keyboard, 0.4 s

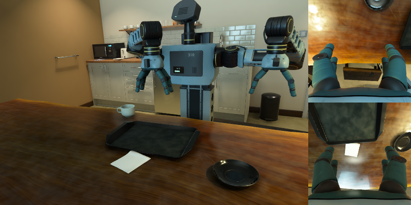R -11 189 807, 0 100 0, 88 0 -47, 112, tips 19 -66 131, 19 66 131, -19 66 131, -19 -66 131. L 420 203 742, 0 100 0, -89 0 47, 112, tips 19 66 131, 19 -66 131, -19 -66 131, -19 66 131. Camera 469, -2 29 96, 100 5 0

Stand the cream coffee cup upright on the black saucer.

L> a14 f6 w13 i1 e2 j1
